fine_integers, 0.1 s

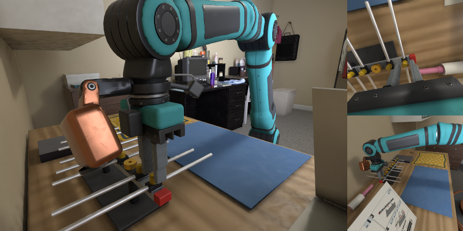R 917 -3 127, 0 0 -100, 19 98 0, 26. Base. Camera 1112 200 303, -75 -60 -27, -62 79 -3
91698,-270,12723,-2986,-31272,-28,2564,0,0,0

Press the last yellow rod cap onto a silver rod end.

91576,-787,17585,-2986,-31292,-41,2564,1,-4,-3
